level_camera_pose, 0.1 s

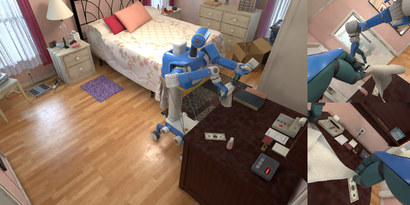R 502 1015 1222, 1 100 0, 69 0 -73, 0, tips 15 41 122, 20 55 124, 5 55 124. L 632 976 1345, -39 85 -37, 67 53 52, 0, tips 15 -43 123, 22 -53 125, 4 -50 123. Base. Camera 2121, -1 66 76, 100 2 0
R626754556501600500569500427000t500500500i500500500m500500500 L658744586461585463567553552000t500500500i500500500m500500500 B500500500

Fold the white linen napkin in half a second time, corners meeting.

R627745555501600500569499427000t501509497i500492497m500498499 L658749584456579457563561548000t501490496i498509497m500501500
